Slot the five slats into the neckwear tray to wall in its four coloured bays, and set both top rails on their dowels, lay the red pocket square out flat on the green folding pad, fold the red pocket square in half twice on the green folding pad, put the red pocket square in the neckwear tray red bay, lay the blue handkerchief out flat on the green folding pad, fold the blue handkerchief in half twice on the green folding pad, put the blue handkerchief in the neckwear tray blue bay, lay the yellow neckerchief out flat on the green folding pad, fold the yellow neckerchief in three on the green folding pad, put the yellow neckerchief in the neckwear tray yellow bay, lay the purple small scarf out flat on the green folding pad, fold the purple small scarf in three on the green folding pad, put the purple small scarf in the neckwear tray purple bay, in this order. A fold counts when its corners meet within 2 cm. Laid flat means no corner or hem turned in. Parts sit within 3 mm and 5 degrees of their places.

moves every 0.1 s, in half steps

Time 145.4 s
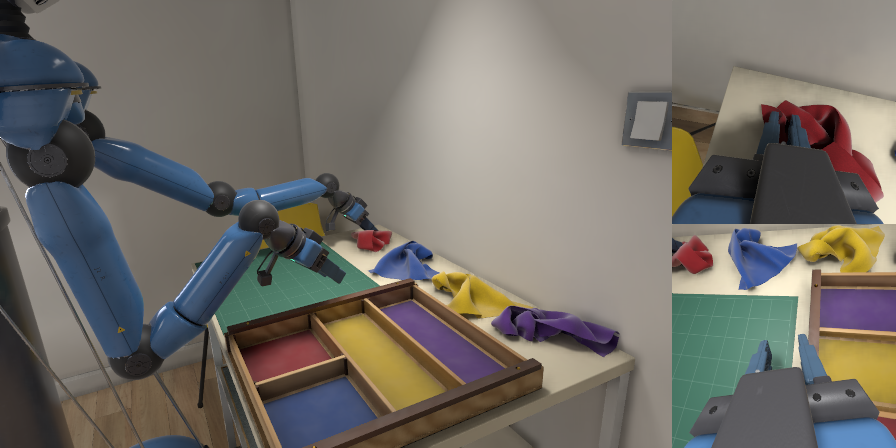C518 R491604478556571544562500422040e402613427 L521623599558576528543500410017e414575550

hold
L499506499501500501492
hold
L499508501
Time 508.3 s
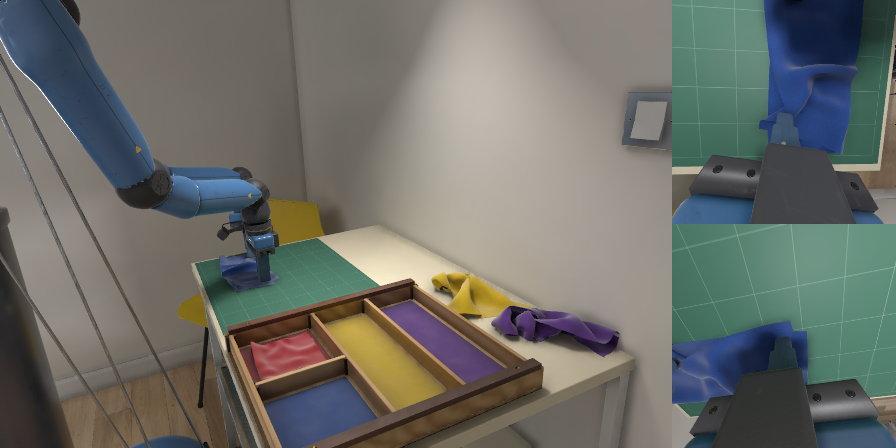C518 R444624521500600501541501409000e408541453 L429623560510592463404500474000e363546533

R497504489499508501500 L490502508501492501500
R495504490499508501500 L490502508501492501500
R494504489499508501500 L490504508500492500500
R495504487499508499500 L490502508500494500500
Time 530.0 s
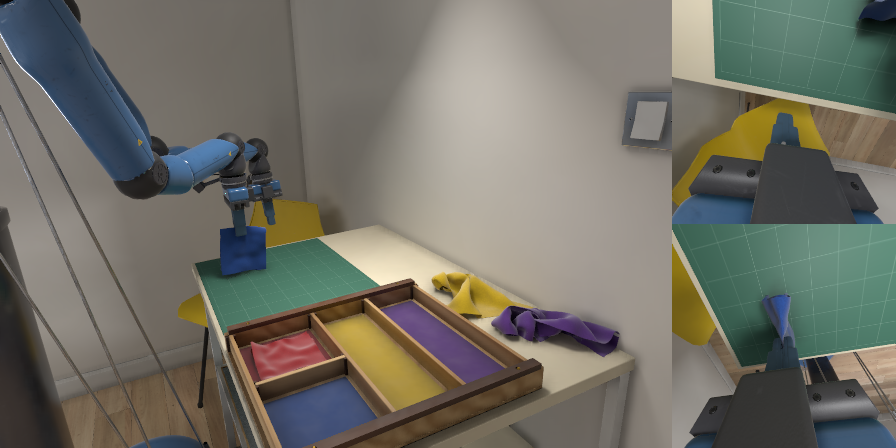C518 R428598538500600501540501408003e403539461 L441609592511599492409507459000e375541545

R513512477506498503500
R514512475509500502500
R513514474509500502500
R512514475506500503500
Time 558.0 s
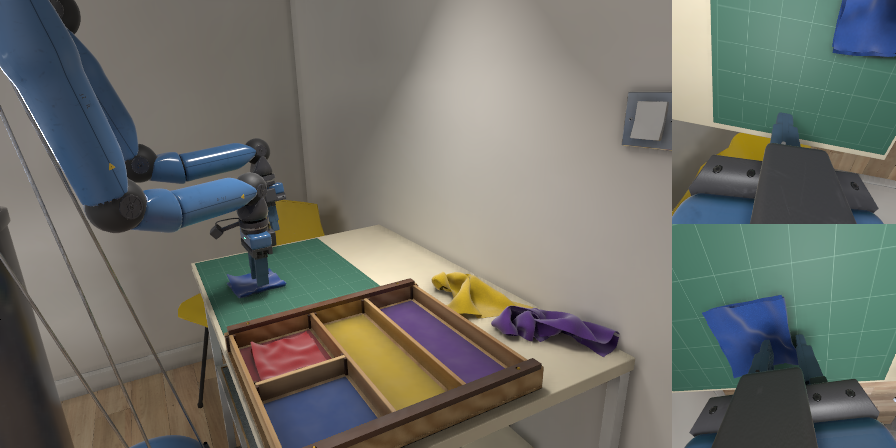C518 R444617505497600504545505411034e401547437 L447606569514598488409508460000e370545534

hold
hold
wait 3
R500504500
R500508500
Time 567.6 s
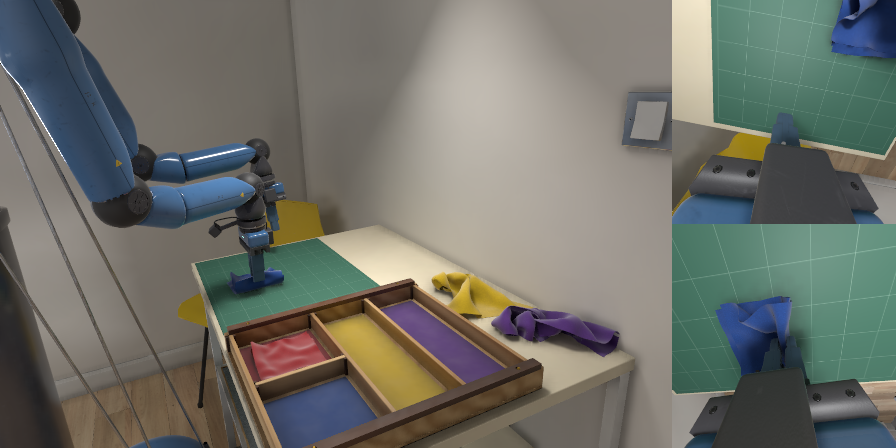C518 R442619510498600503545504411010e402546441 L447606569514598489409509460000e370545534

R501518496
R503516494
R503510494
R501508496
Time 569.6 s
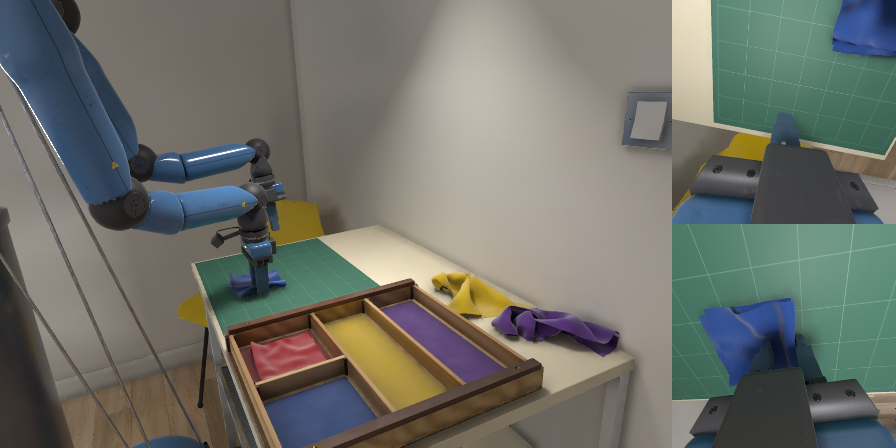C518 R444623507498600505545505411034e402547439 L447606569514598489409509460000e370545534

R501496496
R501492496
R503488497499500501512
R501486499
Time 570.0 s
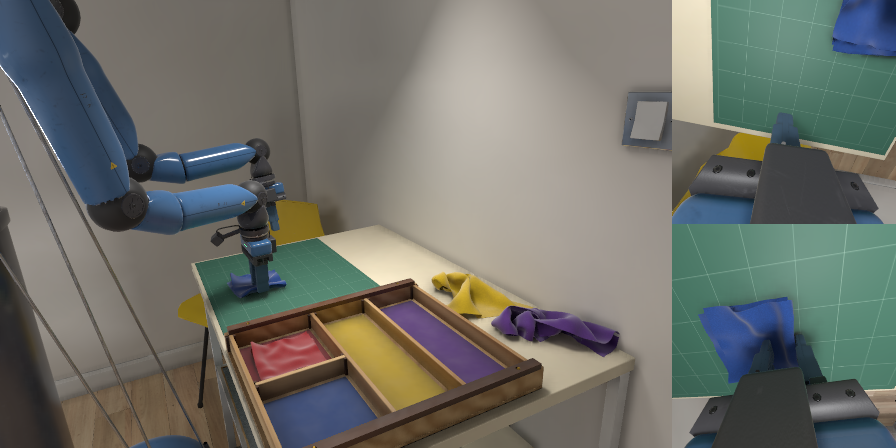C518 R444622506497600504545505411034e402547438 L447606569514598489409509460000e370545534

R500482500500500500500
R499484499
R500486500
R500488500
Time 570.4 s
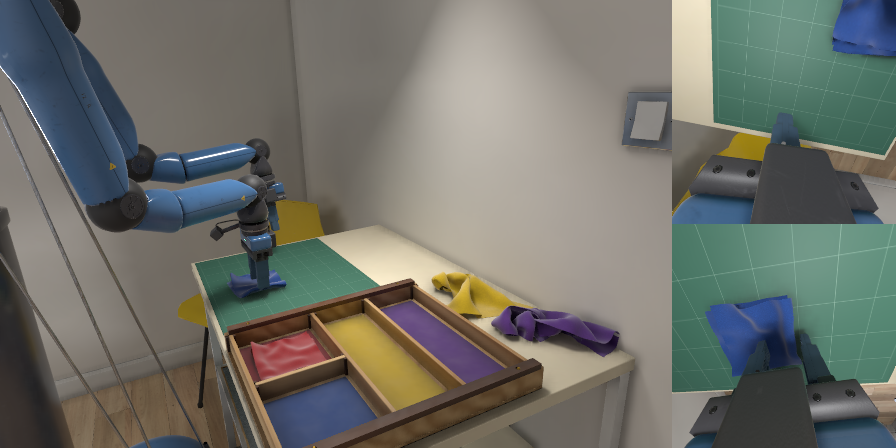C518 R444618506497600504545505411046e401547438 L447606569514598489409509460000e370545534

R500492500
R500496500
hold
hold
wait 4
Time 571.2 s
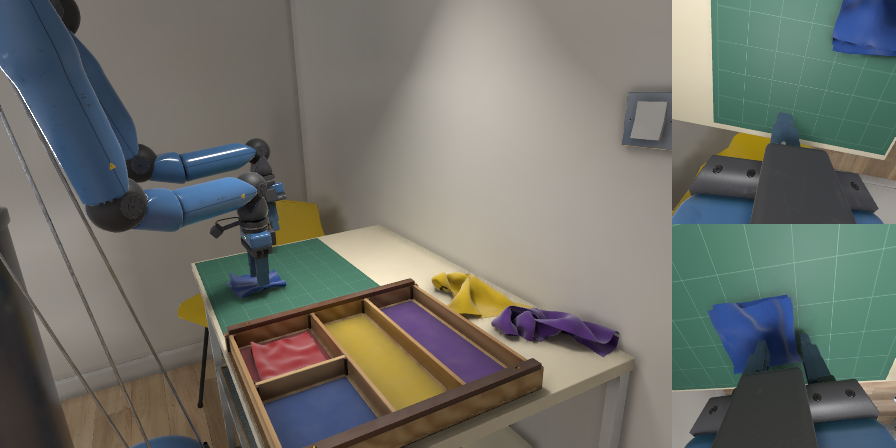C518 R444617506497600504545505411046e401547438 L447606569514598489409509460000e370545534

L499502483496500499500
L498506463490500496500
L496510442483500495500
L495512428477500495500
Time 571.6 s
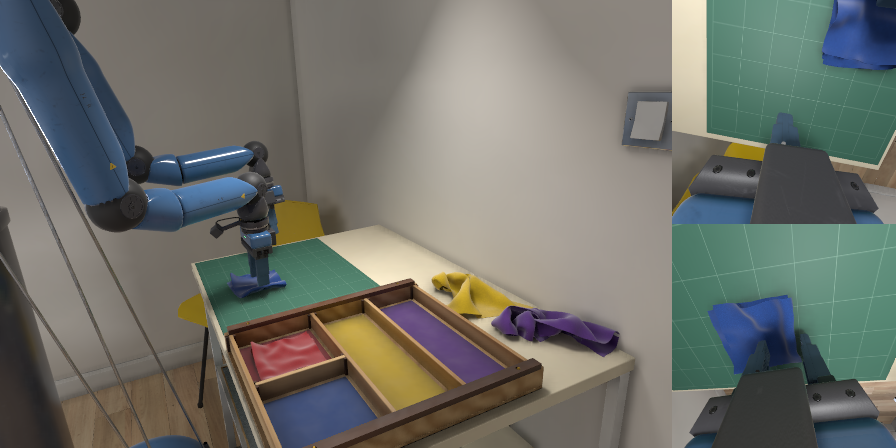C518 R444617506497600504545505411046e401547438 L447607561516597481409507459000e368545532

L495514417476502494500
L494516411474502493500
L494520411473502494500
L497522414474502496500
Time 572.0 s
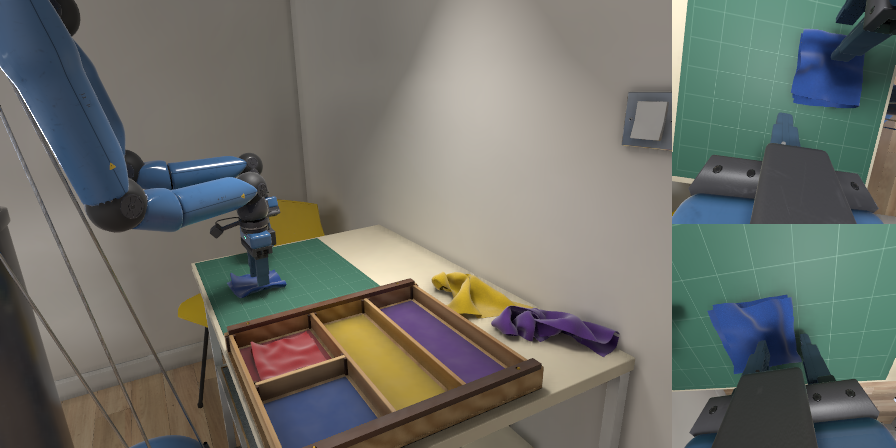C518 R444617506497600504545505411046e401547438 L446610545520592465409504459000e363547528

L501524425477500495500
L500526438483500495500
L499526459489500498500
L500522479
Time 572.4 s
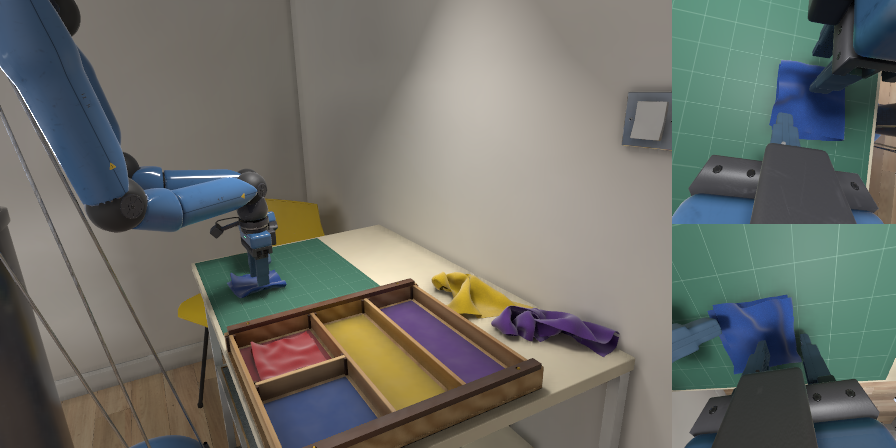C518 R444617506497600504545505411046e401547438 L445617529522585451409500459000e362548526

L501518493
L500516497
L500510497
L499508499
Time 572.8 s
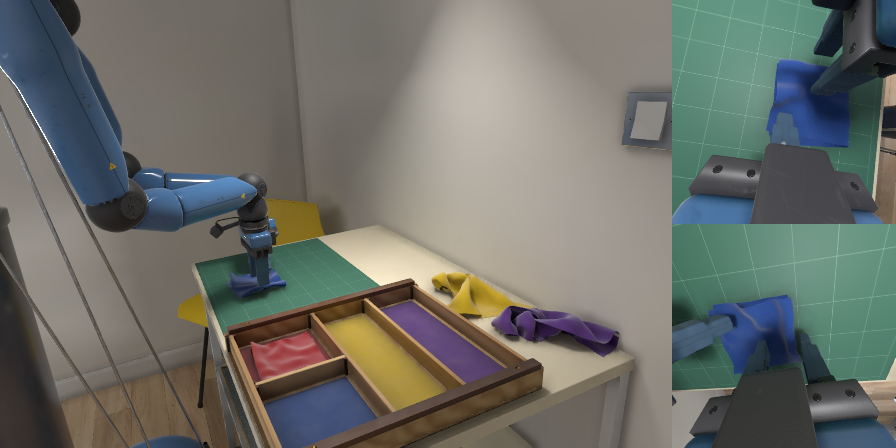C518 R444617506497600504545505411046e401547438 L446620527522584451409500459000e362547527

hold
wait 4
L500500500
hold
L500502500
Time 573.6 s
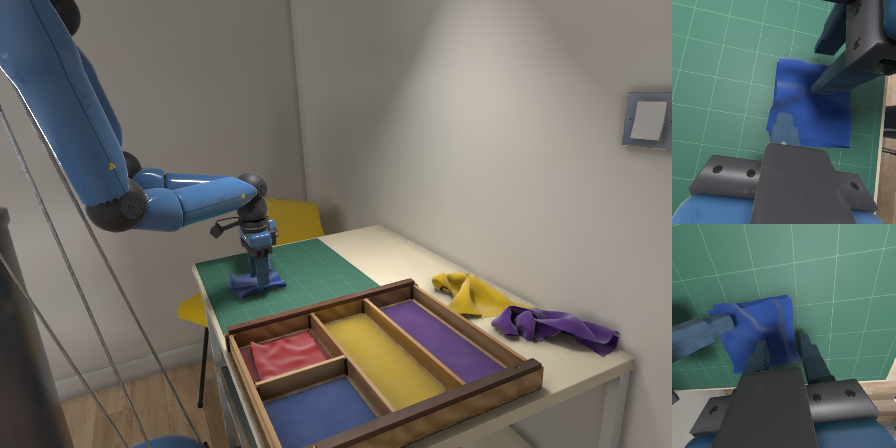C518 R444617506497600504545505411046e401547438 L446621527522584451409500459000e362547527

hold
L500502500
L500502500
L500502500
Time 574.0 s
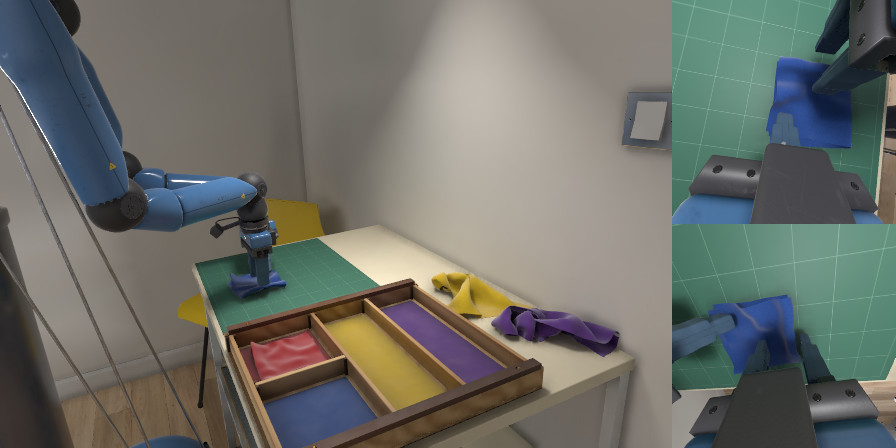C518 R444617506497600504545505411046e401547438 L446622527522584451409500459000e363547527

L500502500
L500502500
L500502500
L500502500
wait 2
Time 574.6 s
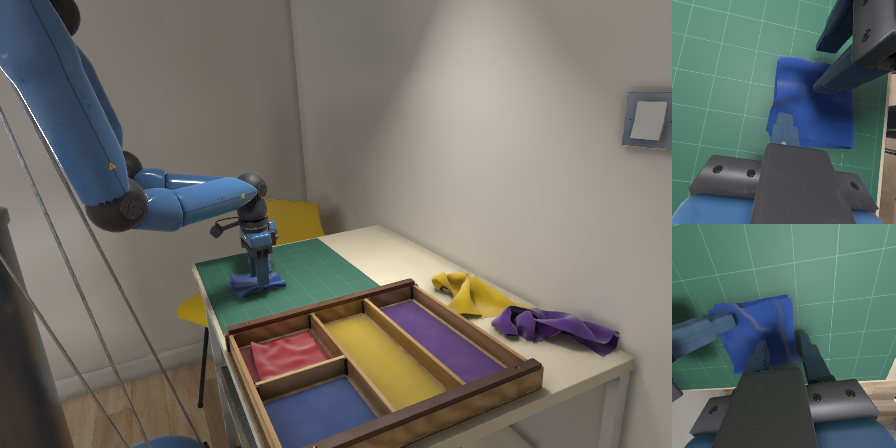C518 R444617506497600504545505411046e401547438 L446622527522584451409500459000e363547527

hold
L497502500
L496502502500498500500
L494502503500496500500
L493502505500496500500
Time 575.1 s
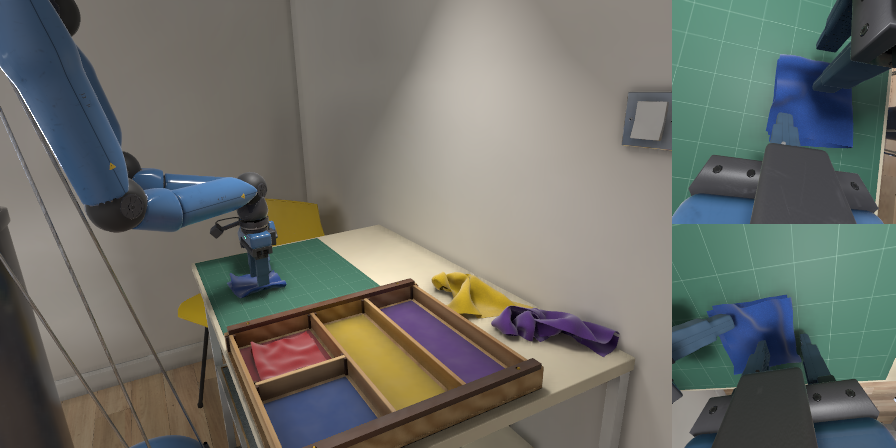C518 R444617506497600504545505411046e401547438 L445622528523584451409500458000e362547527

L495502506500496500500
L493502507500494500500
L493502507500494500500
L493502505500494500500
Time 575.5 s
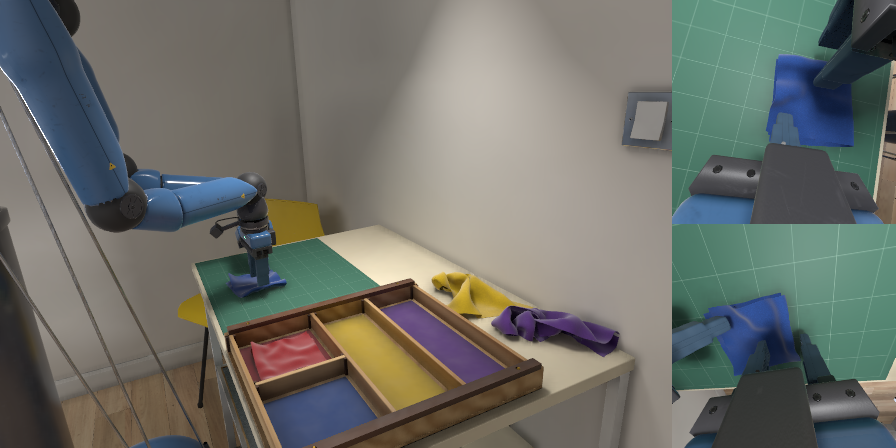C518 R444617506497600504545505411046e401547438 L444622529525584452411500454000e360548526

L493502505
L494502503499498501500
L496502502499498501500
L496502502501498501500
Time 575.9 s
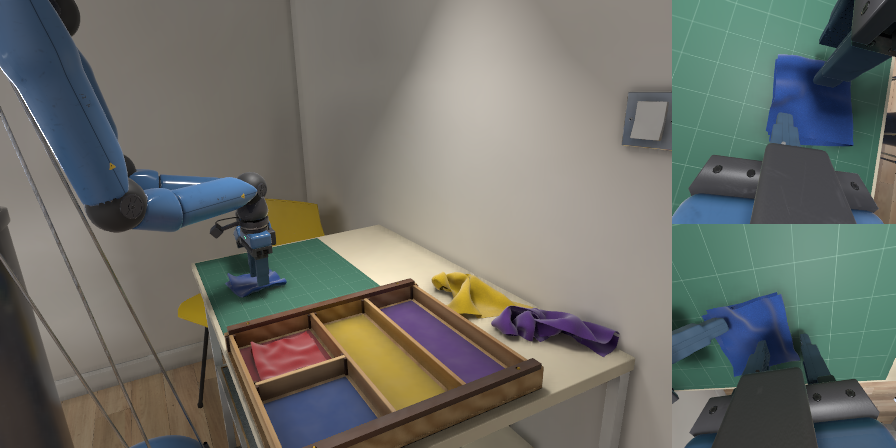C518 R444617506497600504545505411046e401547438 L443622530526584452412500452000e359548526

hold
hold
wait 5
R500500500500500500503 L499498501
R501500501500498500500 L497490503
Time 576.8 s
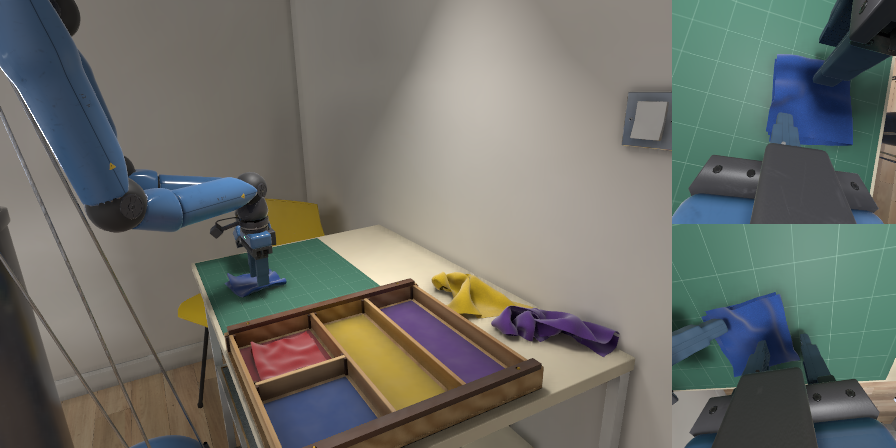C518 R444617506497600504546505411046e401547438 L443622530526584453412500452000e359548526

R503500503 L497482506
R503500503500498500500 L498476511
R503500503501496499495 L498470523504502501500
R503500503501496499500 L497468536511502502500
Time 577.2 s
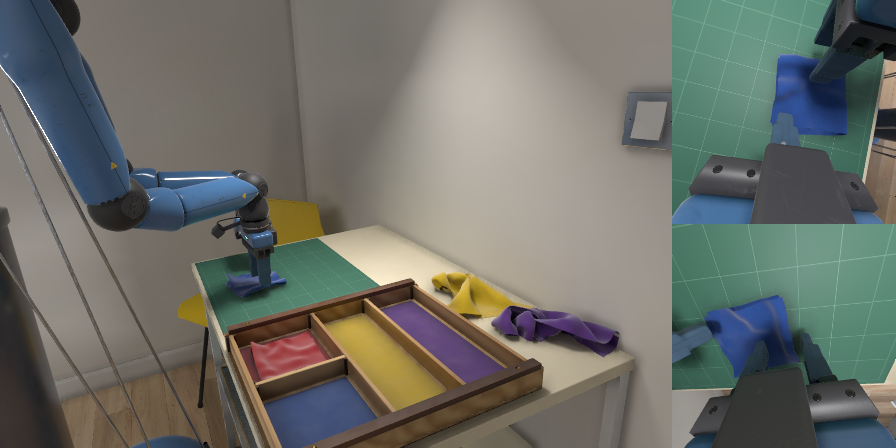C518 R445617507497600505547505412049e402547438 L442617533525585454412500452000e358548526

R502500504500496500500 L498468552516504503500
R502502504500496500500 L499470567520506505500
R502508504 L502470575523508505500
R501512501 L504474576523506507500
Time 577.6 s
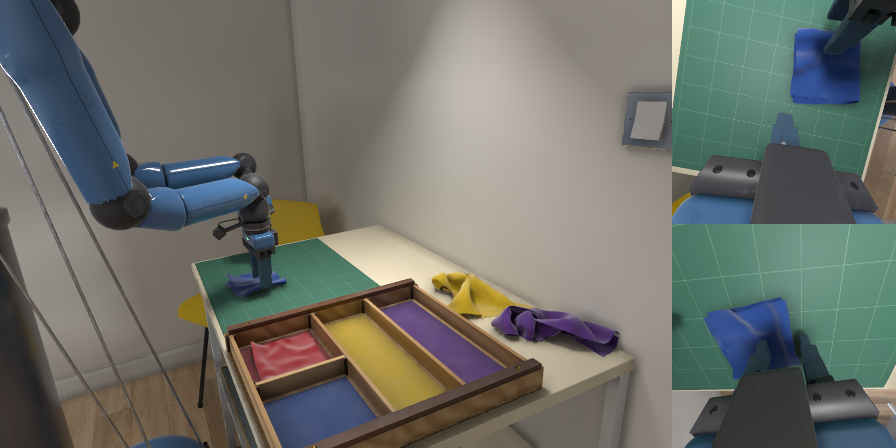C518 R445618507497600505550505413044e402546439 L442610547522591466410505457000e360548528

R500514500 L511478577523504507500
R500516500 L518484576524502506500
R500514500 L519490568522500506500
R500512500 L518494557519500506500
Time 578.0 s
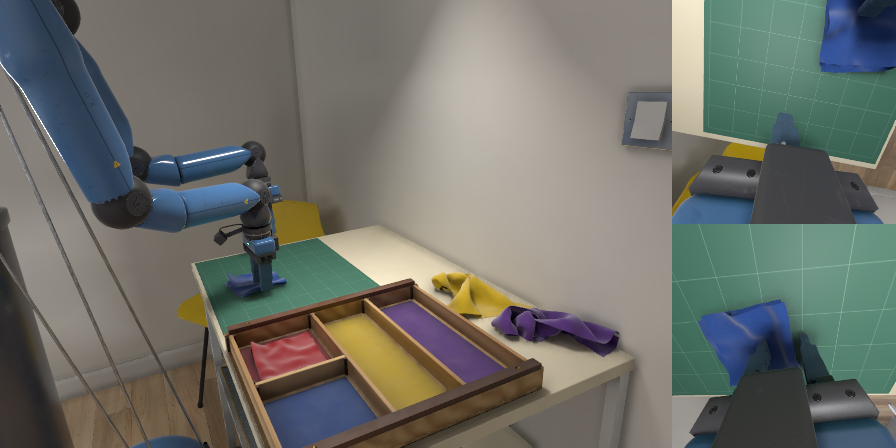C518 R445622507497600505550505413044e403546440 L446607565516597483409508459000e368546533

R500508500 L515498543514500505500
R500506500 L510498531510498504500
L504496517
L502498504503500500500
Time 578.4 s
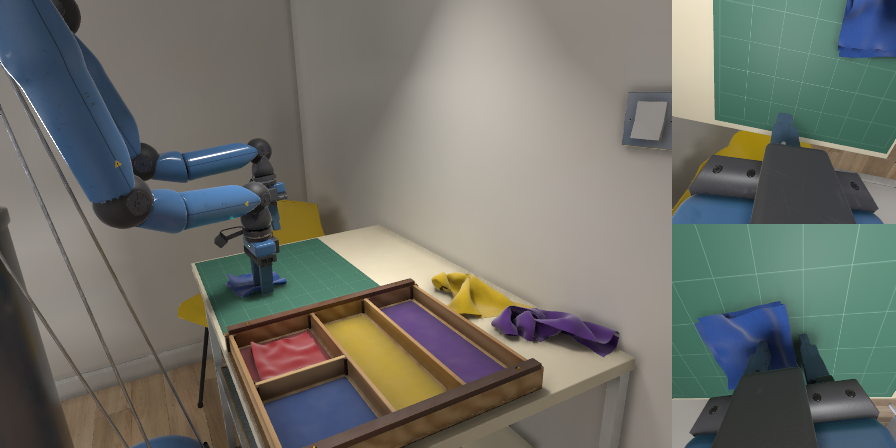C518 R445623507497600505550506413044e403546440 L448606571514598489409508459000e372544535

hold
hold
L499500499
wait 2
R499502499
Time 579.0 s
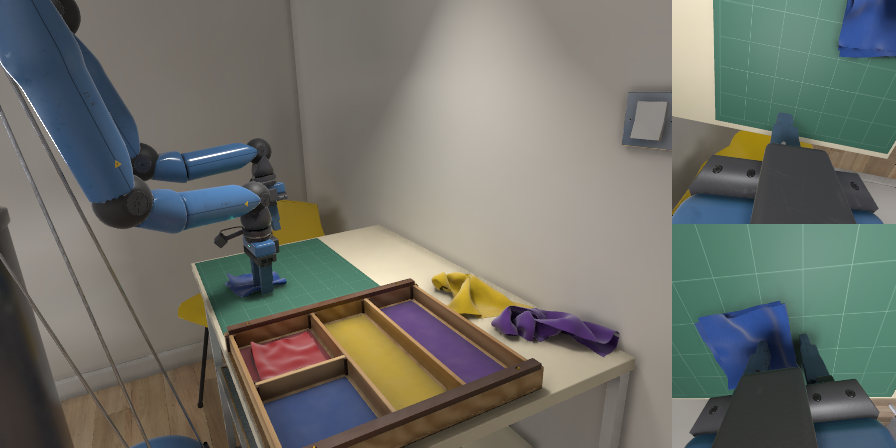C518 R445623507497600505550506413044e403546440 L448606570514598490409509459000e371544535

hold
R500504500
hold
R500504500
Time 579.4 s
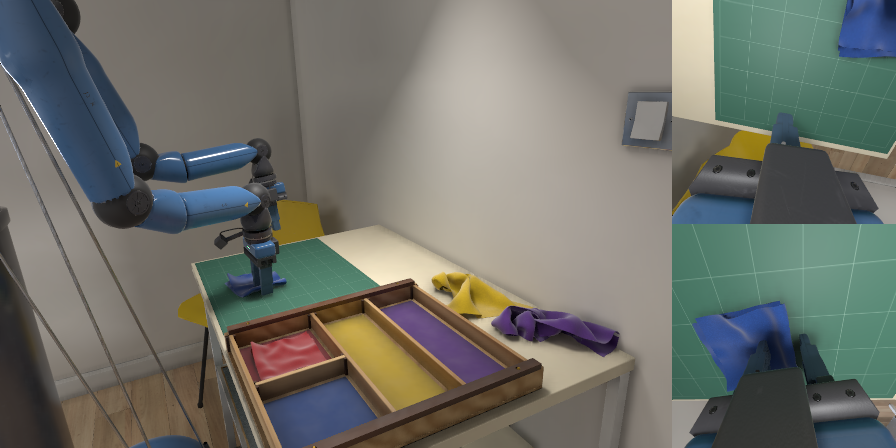C518 R445624507497600505550505413044e403546440 L448606570514598490409509459000e371544535

R500504500
R500504500
hold
hold
hold
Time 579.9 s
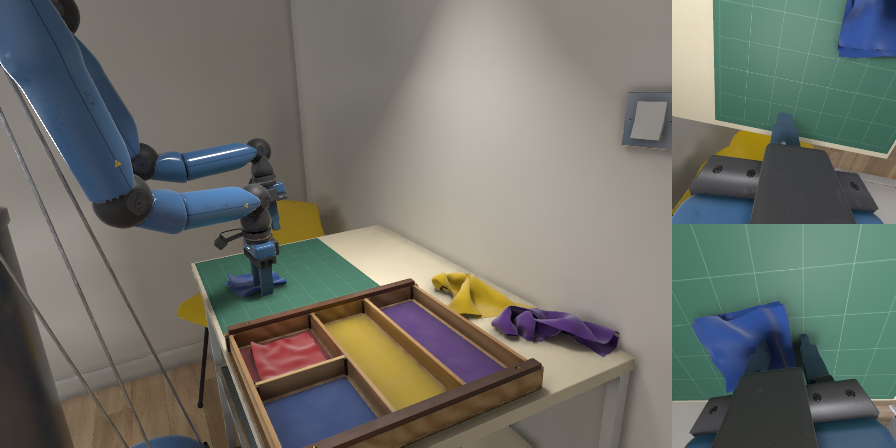C518 R445624507497600505550505413044e403546441 L448606570514598490409509459000e371544535

R499504501500500500495
R497504503
R497504506500498500490
R496502507
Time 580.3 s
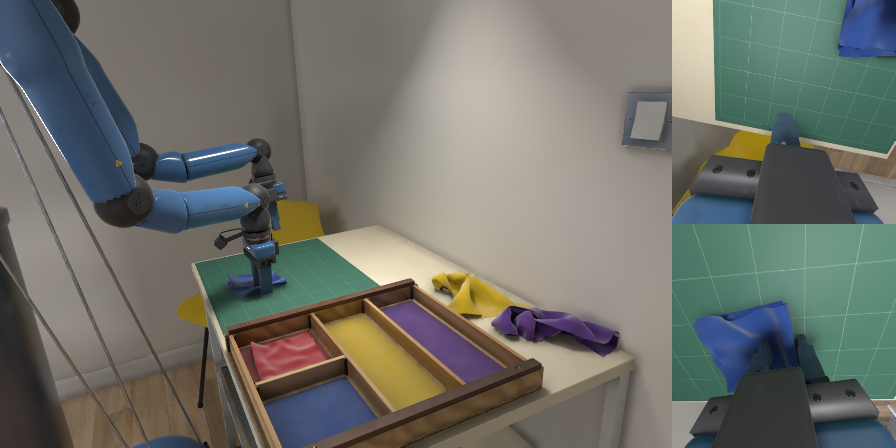C518 R445624508498600504550505414034e403546441 L448606570514599490409509459000e371544535

R496502507501500501491
R496502504
R497504503500500500495
R496504504
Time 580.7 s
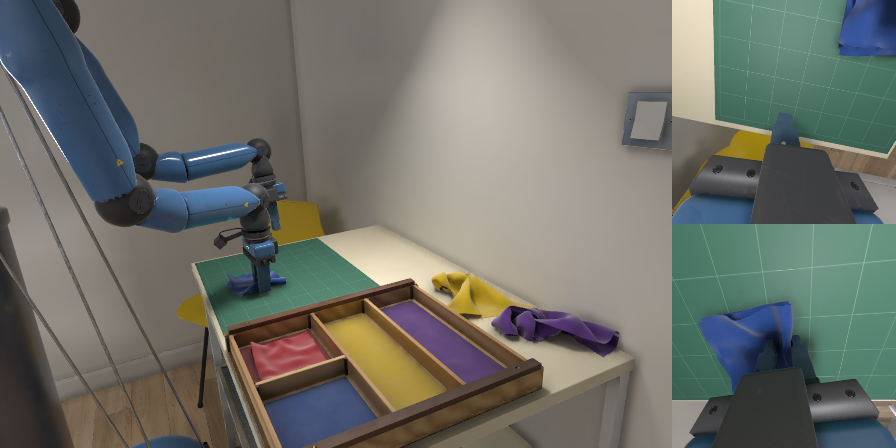C518 R444624509497600505550505414024e403546442 L448606570514598490409509459000e371544535

R496502504500500500495
R496504504
R497504503500500500495
R496504504
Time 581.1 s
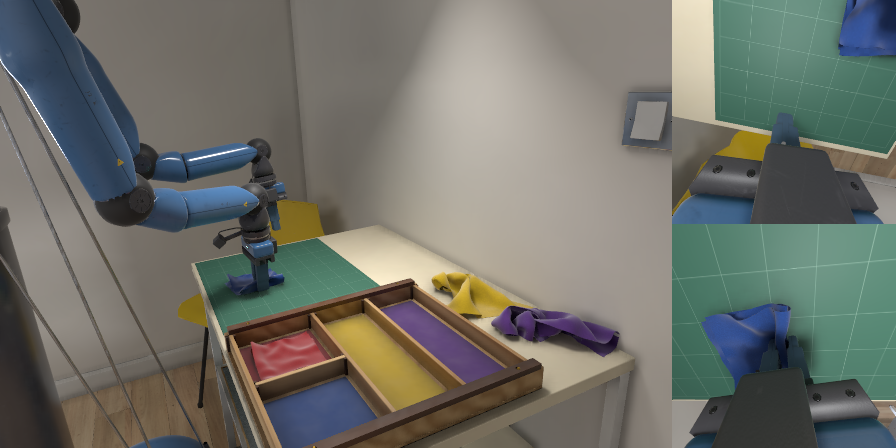C518 R444624510498600505550506414015e403546442 L448606570514598490409509459000e371544535

R497502503
hold
hold
R499504501
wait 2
R499504499500500500495
R499502501
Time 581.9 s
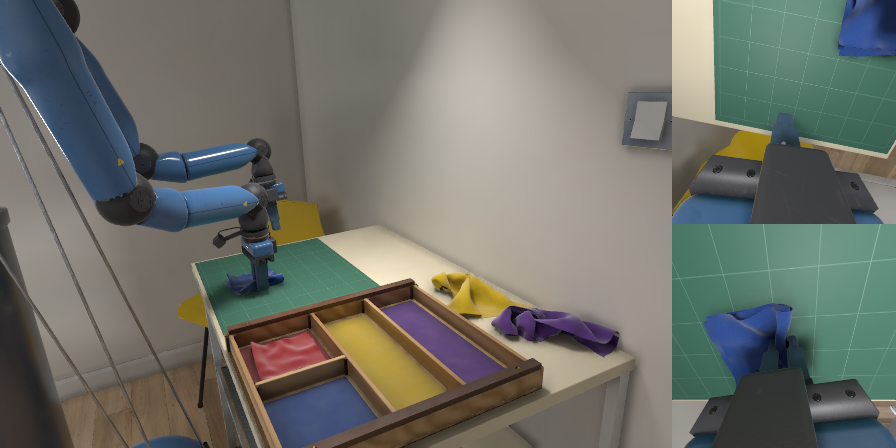C518 R443624510498600505550506414014e403546442 L448606570514598490409509459000e371544535

R496502504499500501493
R496504504
R496502504500500500495
R496502504500500500495
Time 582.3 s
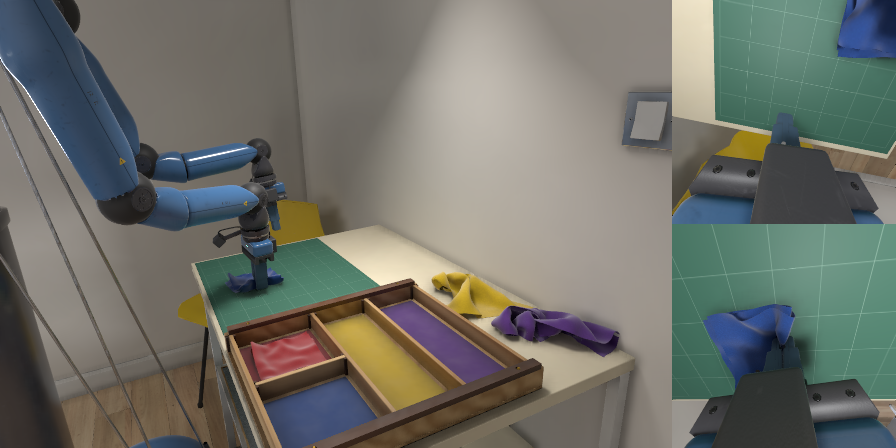C518 R443624511497600505550506414003e404545443 L448606570514598490409509459000e371544535

hold
hold
R499504499
R499504499500500500490
R499502499
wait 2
R499504499
hold
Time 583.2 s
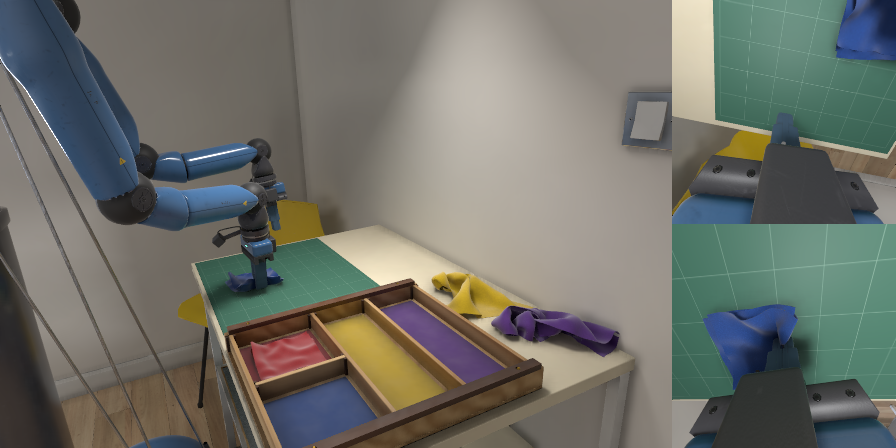C518 R443624512497600505550506414003e404545443 L448606570514598490409509459000e371544535

hold
R499502499
hold
hold
R499504499
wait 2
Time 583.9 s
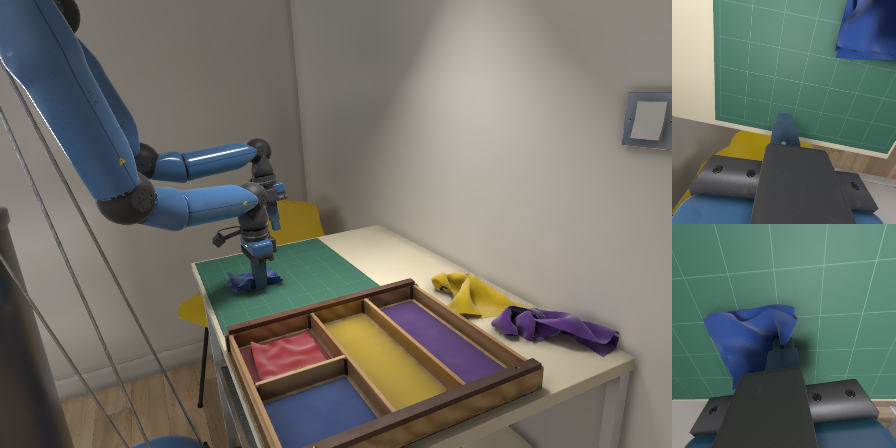C518 R443624512498600505550506414003e404545443 L448606570514598490409509459000e371544535

R499502499
hold
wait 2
R499498499
R497496500
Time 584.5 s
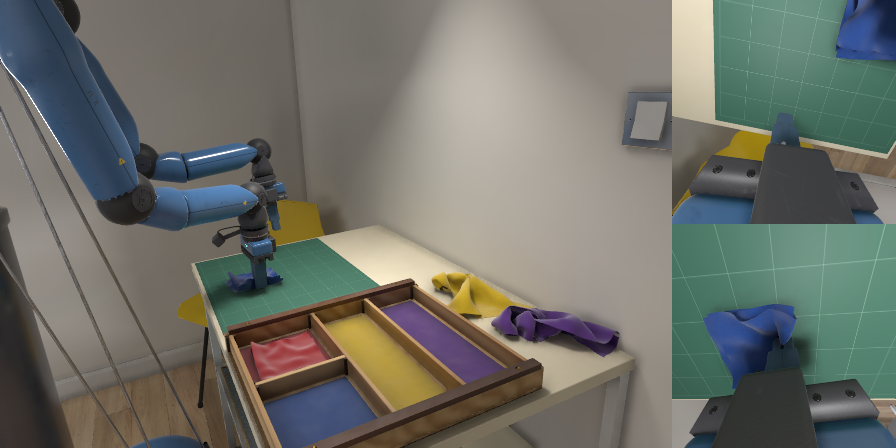C518 R443624512497600505550505414003e404545443 L448606570514598490409509459000e371544535

R499492501
R499486501
R499482501499502499500
R499480501
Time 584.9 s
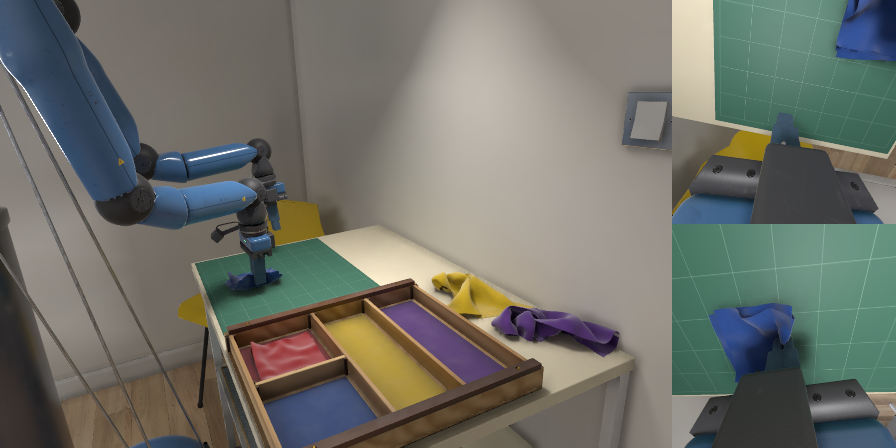C518 R442621512498600504549505413003e403546443 L448606570514598490409508459000e371544535

R499476504
R497472503
R497468506499502499500
R497468506497504500500
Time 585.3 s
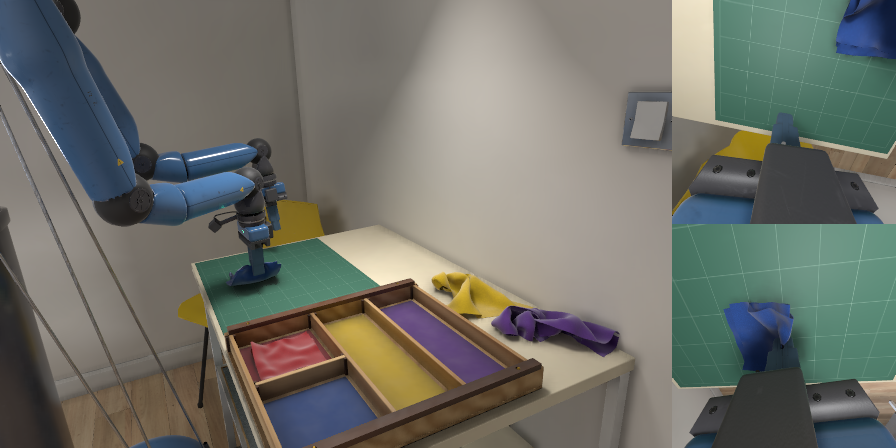C518 R442615513499600503549504413003e403546442 L448606570514598490409509459000e371544535

R497468506
R497466506499502499500
R500464503499504499500
R501464499497504500500
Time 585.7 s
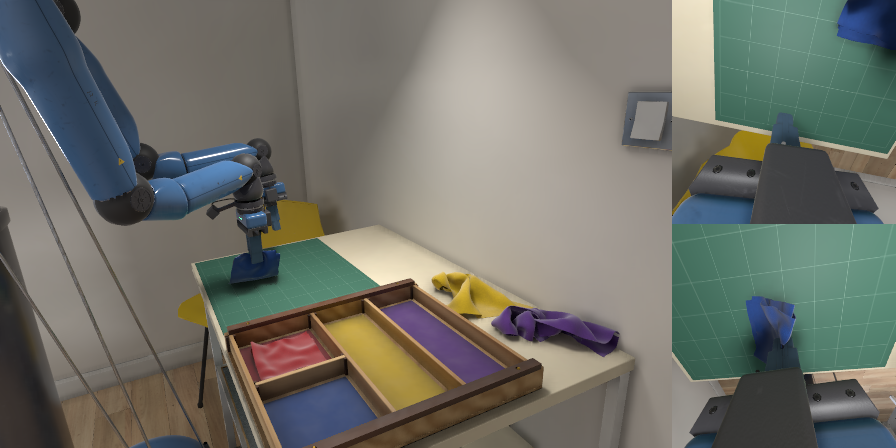C518 R442607514499600502546503411003e403546443 L448606570514598490409508459000e371544535

R503462494496504499500
R502460491497504497500
R502462489497504497500
R506466484499504499500
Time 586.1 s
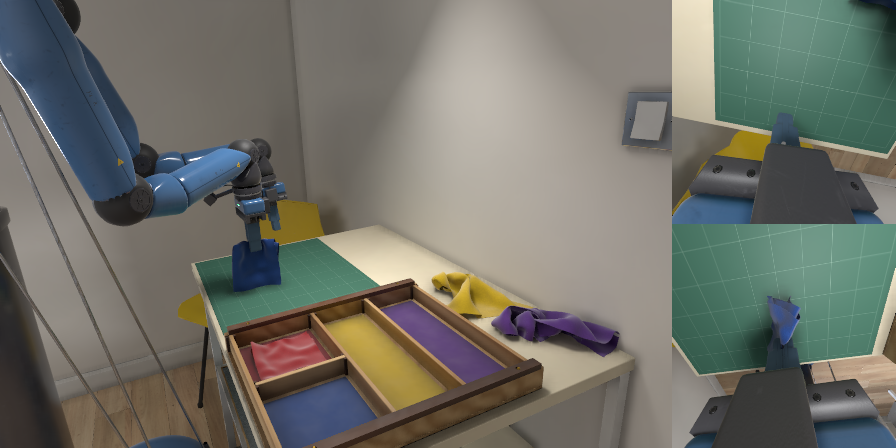C518 R443598512501600500544500410003e402546443 L448606570514598490409508459000e371544535

R510470480501504496500
R513472474501504493500
R514474470501504493500
R514476470504502493500
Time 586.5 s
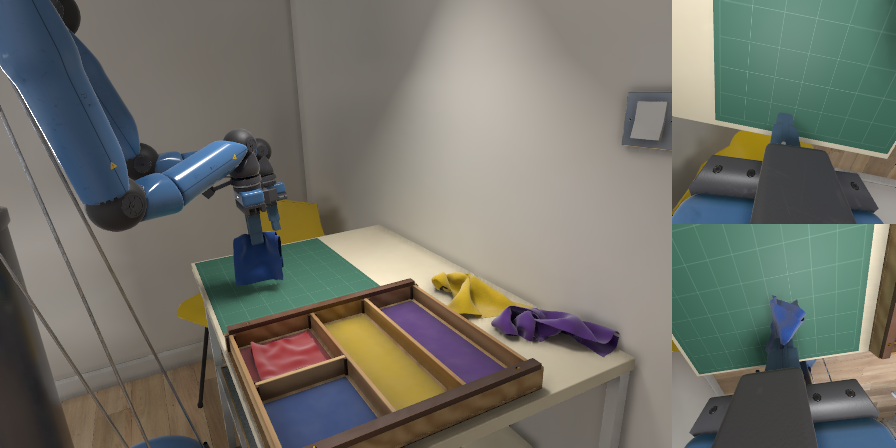C518 R446592506505600502541500409003e401547439 L448606570514598490409508459000e371544535

R511480473503502494500
R512482478503502494500
R509488484501502496500
R505492488
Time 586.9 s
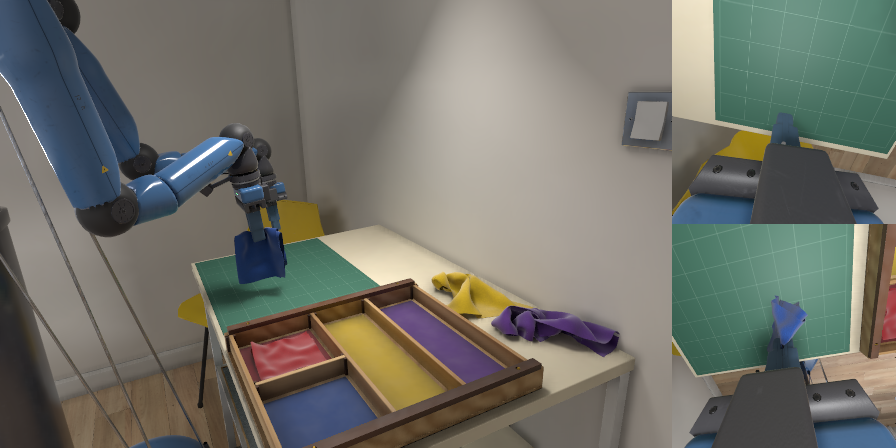C518 R447589502509600504540500408003e399548435 L448606570514598490409509459000e371544535

R503494494500500497500
R501498499
hold
hold
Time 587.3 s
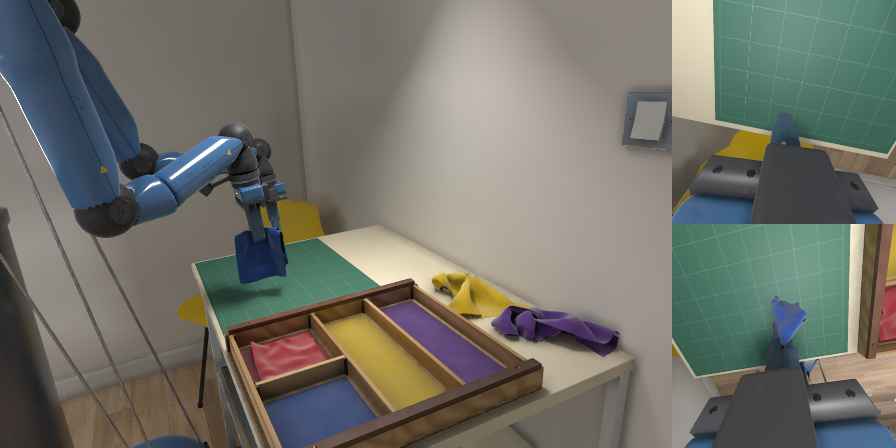C518 R448589501510599504540499408003e399548434 L448606570514598490409509459000e371544535

hold
hold
hold
hold
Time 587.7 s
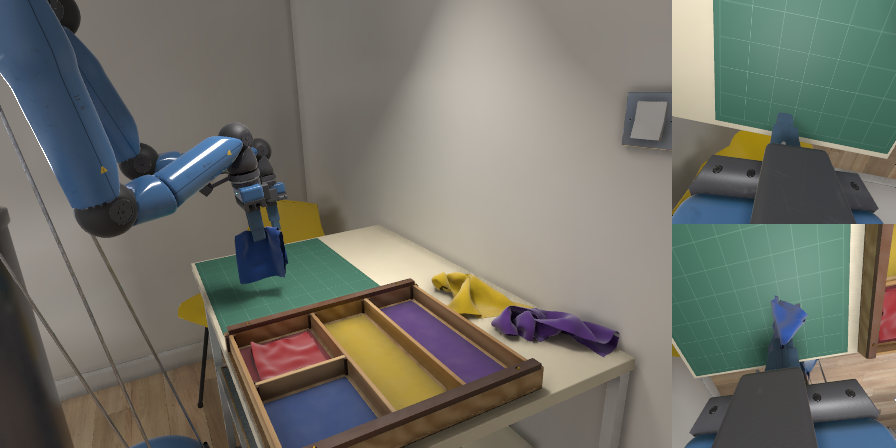C518 R448589501510599504540499408003e399548434 L448606570514598490409509459000e371544535

hold
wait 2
R505496488
R510494474501500499500
R516494458503500497500
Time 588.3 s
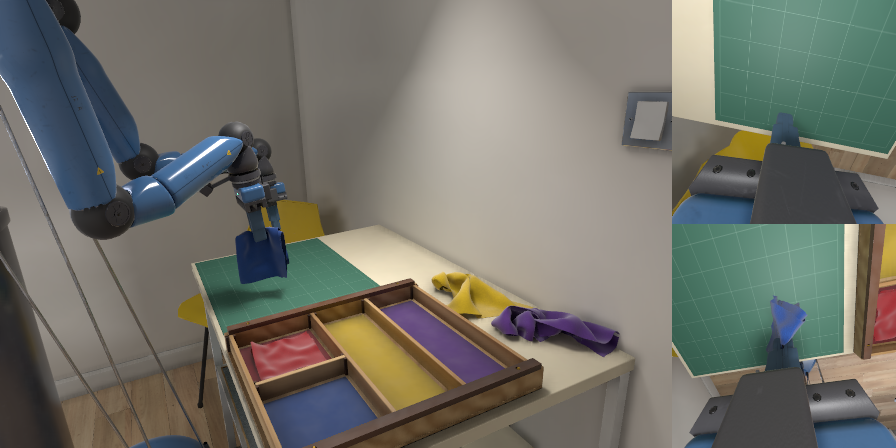C518 R449588497511599504540500408003e398548432 L448606570514598490409508459000e371544535

R520492448
R523488439501500496500
R525488437503500494500
R525488437501500496500
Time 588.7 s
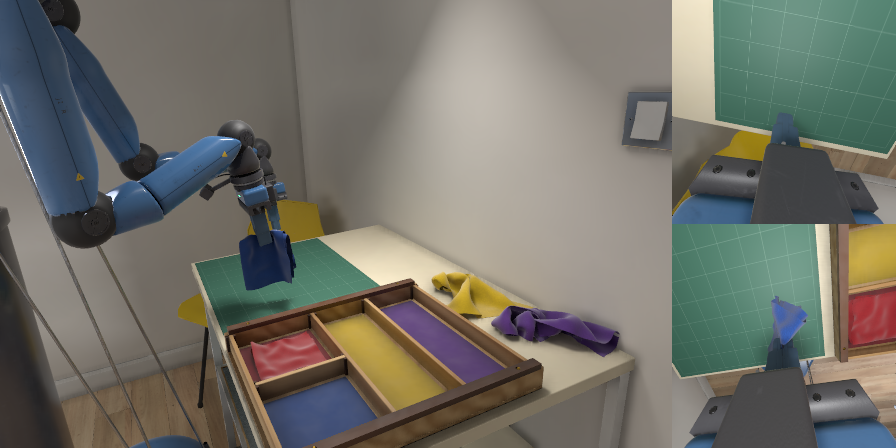C518 R454586485513599506540501408003e394549425 L448606570514598490409509459000e371544535

R525488437501500496500
R527490438
R527494438500500497500
R524496435
